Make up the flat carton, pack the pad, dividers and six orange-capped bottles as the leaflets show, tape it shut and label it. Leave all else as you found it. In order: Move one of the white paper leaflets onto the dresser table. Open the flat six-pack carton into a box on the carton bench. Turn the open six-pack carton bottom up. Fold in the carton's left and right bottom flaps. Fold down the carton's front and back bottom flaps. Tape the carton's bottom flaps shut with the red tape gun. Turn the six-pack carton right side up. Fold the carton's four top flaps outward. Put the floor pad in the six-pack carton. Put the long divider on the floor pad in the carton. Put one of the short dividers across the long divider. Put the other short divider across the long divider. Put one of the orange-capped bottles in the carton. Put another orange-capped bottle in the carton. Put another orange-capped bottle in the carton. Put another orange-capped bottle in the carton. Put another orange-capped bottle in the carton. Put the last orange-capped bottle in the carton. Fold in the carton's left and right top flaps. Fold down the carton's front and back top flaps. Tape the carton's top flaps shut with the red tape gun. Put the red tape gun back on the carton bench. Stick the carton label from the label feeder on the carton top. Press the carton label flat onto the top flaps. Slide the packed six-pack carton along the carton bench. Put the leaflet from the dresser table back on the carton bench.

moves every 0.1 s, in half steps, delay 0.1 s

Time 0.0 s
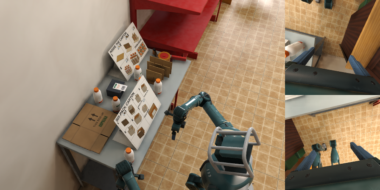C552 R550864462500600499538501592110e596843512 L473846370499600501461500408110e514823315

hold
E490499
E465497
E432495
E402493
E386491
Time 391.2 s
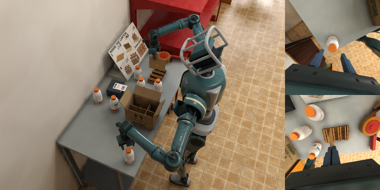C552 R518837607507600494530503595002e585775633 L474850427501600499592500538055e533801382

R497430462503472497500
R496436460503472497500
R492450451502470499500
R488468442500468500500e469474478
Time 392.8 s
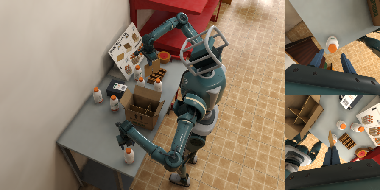C552 R507809557508600505439501579002e556757608 L474850427501600499592500538055e533801383

R468500420500474500500
R468500420500474500500e455496434
R468498420498476501500
R465498417498476501500
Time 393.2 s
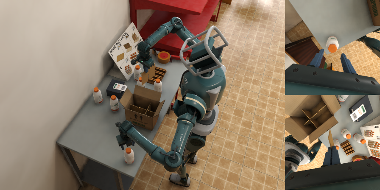C552 R501809542507600506427501568002e548757597 L474850427501600499592500538055e533801383

R467500421500476500500
R469500422500474500500e467504423
R468498420499474503500
R468498420499476503500
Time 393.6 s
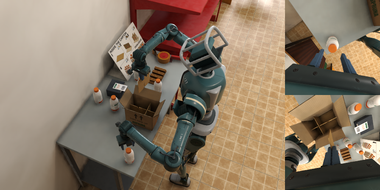C552 R494808526506600507416502554002e539758581 L474850427501600499592500538055e533801383

R468500420501476502500
R466506425500476500500
R471522443
R477540466e490522461
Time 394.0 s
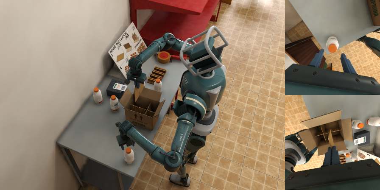C552 R487810508505600508408502538002e534764560 L474850427501600499592500538055e533801383

R486550488
R495550498
R501548502
R501544502
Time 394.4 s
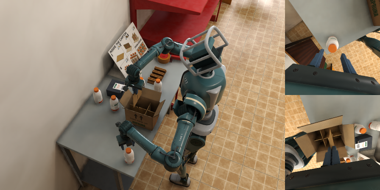C552 R485819506505600508408501539002e532767559 L474850427501600499592500538055e533801383

R501528502500498500500
hold
R500500500
hold
hold
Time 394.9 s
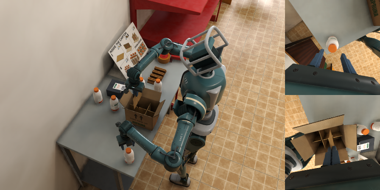C552 R485824507505600508407501538002e531770560 L474850427501600499592500538055e533801383

R500506500
R500510500
R500512500
R500510500
R501512497
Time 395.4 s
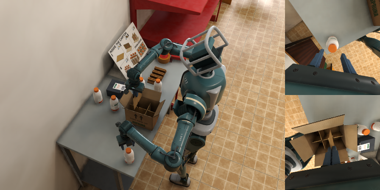C552 R485826507505600508407501538002e531771560 L474850427501600499592500538055e533801383

R501512497
R501512497
R502512499e502498499
R503514501
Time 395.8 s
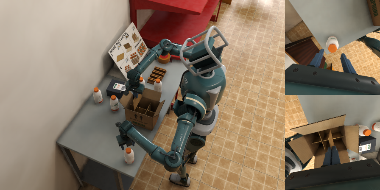C552 R486829506505600508407501538002e530772560 L474850427501600499592500538055e533801383

R500512500
R500510500
R500512500
R501512502
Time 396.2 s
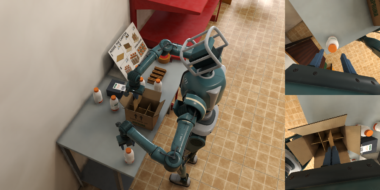C552 R486831506505600508407501538002e530772560 L474850427501600499592500538055e533801383

R501512502
R500512500
R500512500
R502512499
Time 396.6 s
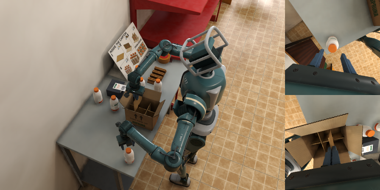C552 R486834507505600508407501538002e530774561 L474850427501600499592500538055e533801383

R502512499
R502512499
R500512500
R500512500
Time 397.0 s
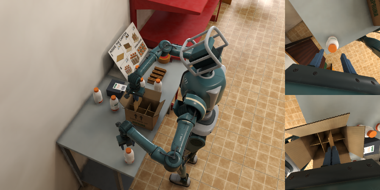C552 R486836506505600508407501538002e529775561 L474850427501600499592500538055e533801383

R500512500
R500512500
R499510498
R499510498
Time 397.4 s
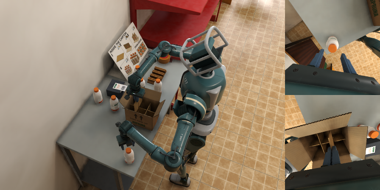C552 R486839506505600508407501538002e529776561 L474850427501600499592500538055e533801383

R500510500
R500512500
R500510500
hold
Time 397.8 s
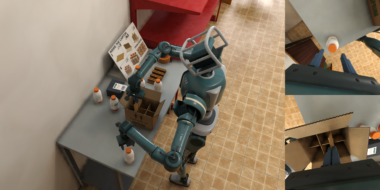C552 R486841506505600508407501538002e529777561 L474850427501600499592500538055e533801383

hold
hold
R500502500
R500506500
R498510501
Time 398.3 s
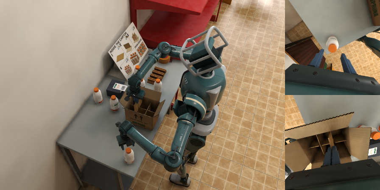C552 R486842506505600508407501538002e529778561 L474850427501600499592500538055e533801383

R498512501
R499512498
R499512498
R500512500
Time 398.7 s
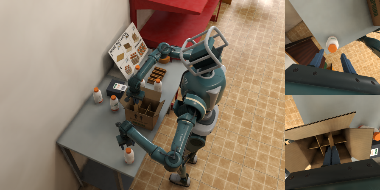C552 R486845506505600508407501538002e528779561 L474850427501600499592500538055e533801383

R498512501e499498498
R498512501
R500512500
R500512500
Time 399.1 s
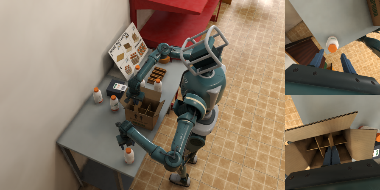C552 R486847506505600508407501538002e528780560 L474850427501600499592500538055e533800383

R498510501
R498512501
R501512502
R501512502
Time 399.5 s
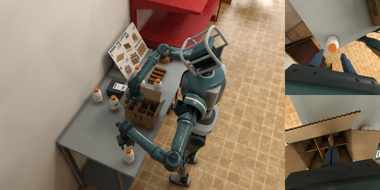C552 R485849506505600508407501538002e528781560 L474850427501600499592500538055e533800383

R500512500
R500512500
R502512499
R502512499
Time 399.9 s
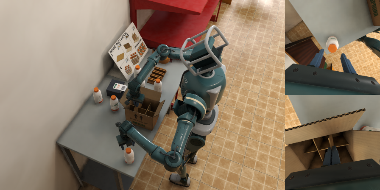C552 R486852506505600508407501538002e528782561 L474850427501600499592500538055e533801383

R499512498
R499510498
R500510500
R500512500
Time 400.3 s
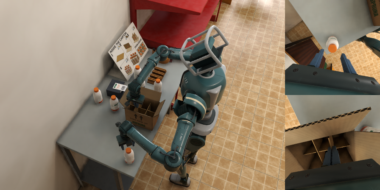C552 R486855506505600508407501538002e527784560 L474850427501600499592500538055e533801383

R500512500
R500512500
R500512500
R498512501
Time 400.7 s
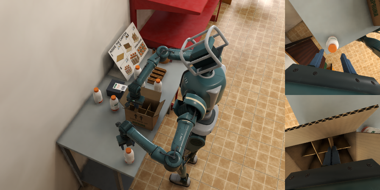C552 R486857506505600508407501538002e527785560 L474850427501600499592500538055e533801383

R498510501
R500510500
R500512500
R500512500
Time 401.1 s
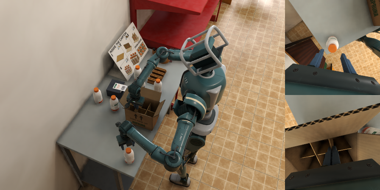C552 R486860506505600508407501538002e527787560 L474850427501600499592500538055e533800383

R500512500
R502512499
R502512499
R500512500
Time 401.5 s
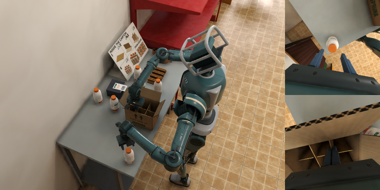C552 R486862506505600508407501538002e527788560 L474850427501600499592500538055e533800383

R500512500
R500512500
R500512500e500500496
R500508500
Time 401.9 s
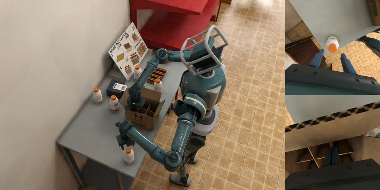C552 R486865506505600508407501538002e527790559 L474850427501600499592500538055e533801383

hold
hold
R501502502
R501506502500500500515
R501504502500500500507
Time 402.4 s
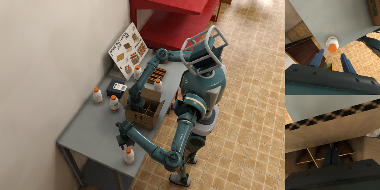C552 R486866506505600508407501538007e527790559 L474850427501600499592500538055e533801383

hold
hold
R500500500500500500505
hold
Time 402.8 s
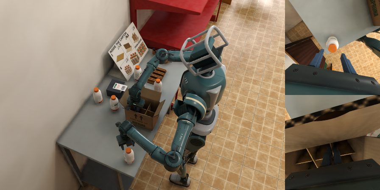C552 R486866506504600508407501538008e527790559 L474850427501600499592500538055e533801383

hold
hold
R500498500
R500484500
R500466500500500500504
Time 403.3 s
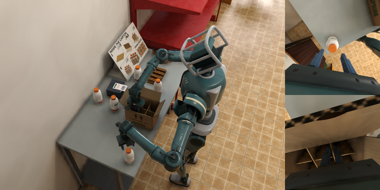C552 R486864506505600508407501538013e527789560 L474850427501600499592500538055e533801383

R499448498
R501434497500500500506
R500422500e508454503
R502414504500502500504
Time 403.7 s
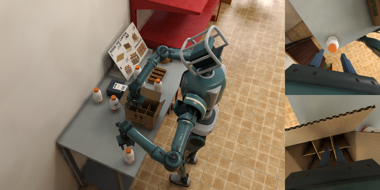C552 R486851506504600508407501538019e528782561 L474850427501600499592500538055e533801383

R509414511500504500500
R516424523500506500506
R528446545498510501500e519456559
R535468563496514502505
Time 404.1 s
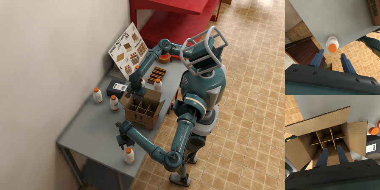C552 R488836510504600508409500541029e530774565 L474850427501600499592500538055e533801382

R540484574496518502500
R543494575496518502505e531478589
R543498575496518502500
R542498573496518502505
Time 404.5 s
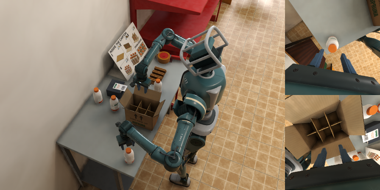C552 R498833527502600504415500553039e537767587 L474850427501600499592500538055e533801383

R543498575496518502500
R543498577496520502504e552488578 L500502500
R545500576498522501500 L500506500
R545502575498526501503 L500510500
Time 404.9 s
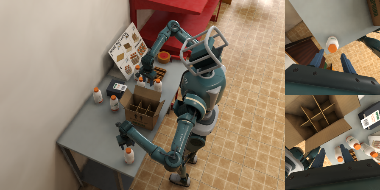C552 R507833543501600501424500565048e548765604 L474851427501600499592499538055e533801383

R544506573498528501500 L501516502
R543508571497532499500e559498558 L501522502
R541512567499532498500 L501526502
R537516562502532499503 L501528502
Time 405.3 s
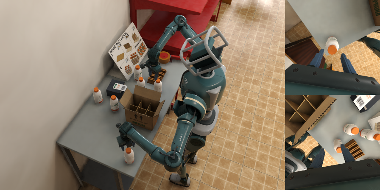C552 R516834558501600499441501581051e560765617 L474855428501600499592499538055e533801382

R536526559502532499500 L501528502
R534538555500532500500 L501528502
R525552539500522500500 L501524502
R516560523500512500500e510522513 L500522500
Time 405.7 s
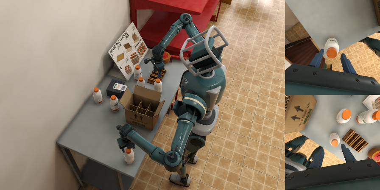C552 R523842569500600499459501591054e569770625 L475860428501600499592500538055e533801383

R506554508 L498520501
R503542501 L500516500
R500526500 L501508502
hold
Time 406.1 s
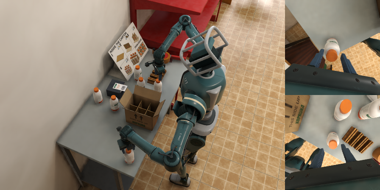C552 R524851570500600499460501592054e568773626 L474864428501600499592500539055e533801383

R500500500
hold
R500500500 L499500498500500500492
R501504502 L498500496
R501510502500502500503 L498500494500500500482
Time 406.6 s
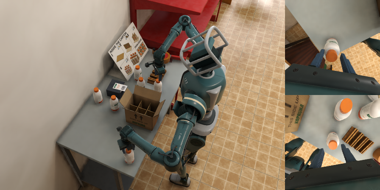C552 R524852570500600499460501592054e568773626 L474864428501600499592500538047e533801383

R503518501 L498500494
R503522501500500500497 L499500498500500500473
R501526502
R501526502500500500496
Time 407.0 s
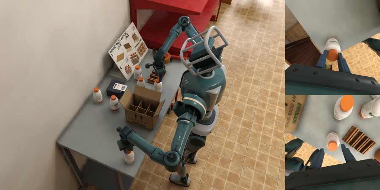C552 R524856571500600499461501592051e567775626 L474864427501600499592500539032e533801383

R501526502
R501524502
R500520500
R500512500
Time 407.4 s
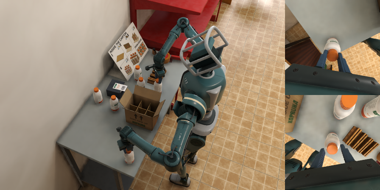C552 R524861571500600499461501592050e566778626 L474864427501600499592500538032e533801383

R500506500
hold
hold
hold
R499502498500500500461 L500480500
